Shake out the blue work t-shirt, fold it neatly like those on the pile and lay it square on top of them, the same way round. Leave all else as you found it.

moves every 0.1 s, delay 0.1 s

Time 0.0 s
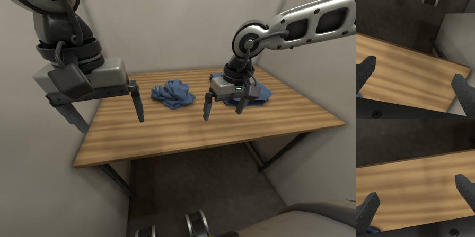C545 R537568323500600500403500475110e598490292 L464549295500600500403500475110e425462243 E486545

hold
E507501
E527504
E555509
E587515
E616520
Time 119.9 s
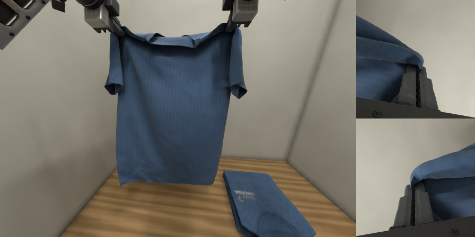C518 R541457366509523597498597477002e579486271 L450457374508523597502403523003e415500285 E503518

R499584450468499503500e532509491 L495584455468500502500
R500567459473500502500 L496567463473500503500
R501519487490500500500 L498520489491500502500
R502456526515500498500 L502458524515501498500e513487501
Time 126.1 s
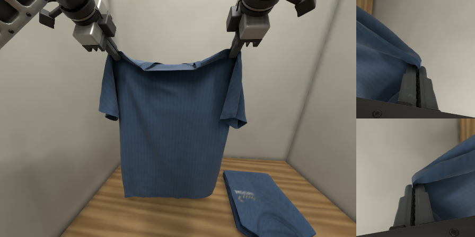C518 R542480353507553585496585447002e587488269 L449481361507553585504415553003e407505284 E503518

L501500500e512513515
Le513514515
L500500500e515514515
Le516513514
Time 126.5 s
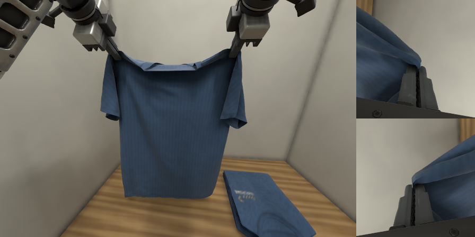C518 R542480353507553585496585447002e587488269 L450481360507553585505415553003e412510290 E503518

Le517512513
Le518512512
Le520511512
Le517508509
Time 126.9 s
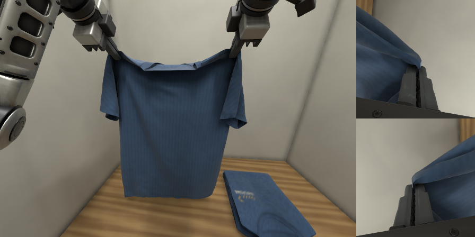C518 R542480353507553585496585447002e587488269 L450481360507553585504415553003e421517297 E503518

hold
hold
hold
hold
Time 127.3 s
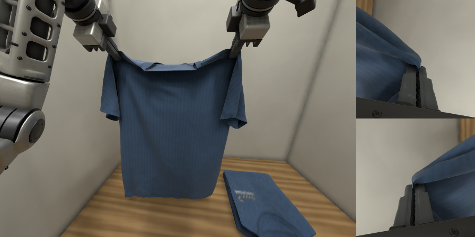C518 R542480353507553585496585447002e587488269 L450481361507553585504415553003e423518298 E503518

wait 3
B498500500
B491500500
B480500499
B469500498
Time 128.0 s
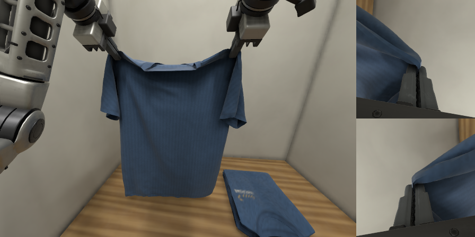C518 R542481353507553584496585447002e587488269 L450481361507553584504415553003e423518298 E503518

B460500498
B452500498
B445500497
B439500496
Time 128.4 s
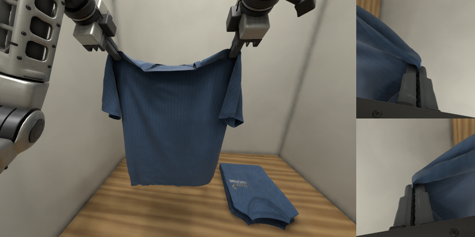C518 R542480353507553584496585447002e587488269 L450481361507553585504415553003e423518297 E503518

B435500496
B432500496
B431501496
B431501497
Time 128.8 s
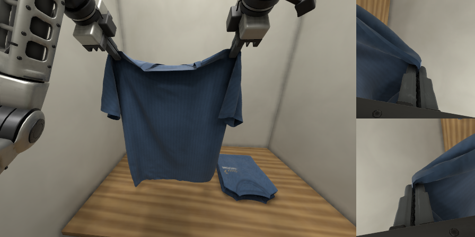C518 R542480353507553585496585447002e587488273 L450481361507553585504415553003e423518301 E503518

B434500497
B438500497
B443500496
B450500497
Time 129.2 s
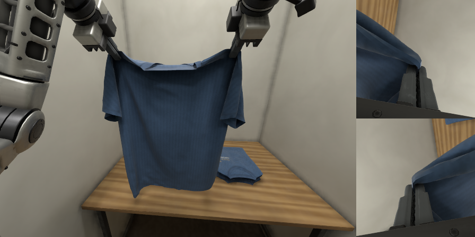C518 R542480352507553585496585447002e587488273 L450481360507553585504415552003e423518301 E503518

B458500498
B467500498
B476500499
B487500499
